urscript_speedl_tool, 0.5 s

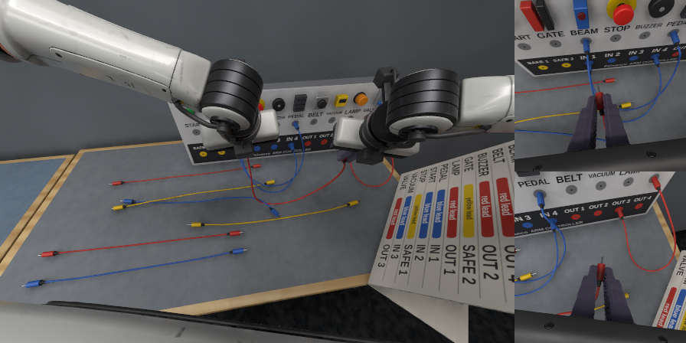R 226 331 334, 13 84 52, 97 -1 -24, 12. L -30 321 344, -1 83 55, 98 -9 15, 11. Base. Head 6 50. Camera 508, 0 76 65, 100 0 0

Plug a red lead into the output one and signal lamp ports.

speedl(in_tool([0.105, 0.073, 0.079, 0.19, 0.01, -0.29]), a=5) # right
rq_move(255) # right
speedl(in_tool([0.003, 0.237, 0.022, -0.22, 0.04, -0.16]), a=5) # left
rq_move(255) # left
set_base([0.000, 0.000, 0.000])
set_head([0.00, 0.00])
